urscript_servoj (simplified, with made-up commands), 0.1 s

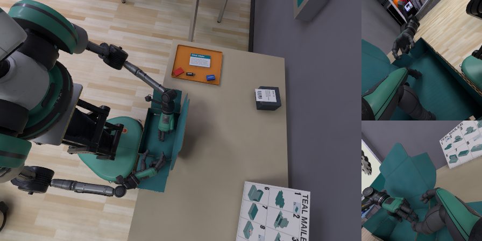R joints -7 13 -2 92 99 -49 -18, 433 -86 859, 3 97 -26, 99 0 12, 58, tips 19 15 125, 23 88 126, 8 88 125, -10 41 65, -21 39 58. L joints 30 23 -37 81 67 -73 -66, 449 60 795, 2 -3 -100, 1 100 -3, 96, tips 15 11 122, 24 -106 124, 6 -107 126, -10 -40 66, -21 -39 60. Torso joints 318. Base. Camera 538 -208 1756, -1 33 -94, 98 17 5
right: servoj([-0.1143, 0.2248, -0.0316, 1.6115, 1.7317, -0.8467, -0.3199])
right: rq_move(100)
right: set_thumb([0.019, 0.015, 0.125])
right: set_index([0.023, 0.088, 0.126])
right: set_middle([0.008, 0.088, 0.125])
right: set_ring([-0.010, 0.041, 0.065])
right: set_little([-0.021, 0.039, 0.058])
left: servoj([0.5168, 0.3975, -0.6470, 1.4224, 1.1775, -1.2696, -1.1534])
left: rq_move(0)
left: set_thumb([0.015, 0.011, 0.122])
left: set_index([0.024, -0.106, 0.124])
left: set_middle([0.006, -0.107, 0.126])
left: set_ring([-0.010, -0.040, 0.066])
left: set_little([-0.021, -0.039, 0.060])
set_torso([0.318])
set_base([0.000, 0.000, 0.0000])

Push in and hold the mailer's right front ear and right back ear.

right: servoj([-0.1033, 0.2191, -0.0341, 1.5847, 1.7334, -0.8493, -0.3274])
right: rq_move(200)
right: set_thumb([0.017, 0.035, 0.122])
right: set_index([0.023, 0.075, 0.126])
right: set_middle([0.006, 0.076, 0.124])
right: set_ring([-0.010, 0.041, 0.062])
right: set_little([-0.020, 0.039, 0.056])
left: servoj([0.5239, 0.3878, -0.6628, 1.3926, 1.1564, -1.2691, -1.1483])
left: rq_move(23)
left: set_thumb([0.017, 0.007, 0.123])
left: set_index([0.023, -0.106, 0.124])
left: set_middle([0.005, -0.101, 0.127])
set_base([0.000, 0.000, 0.0003])
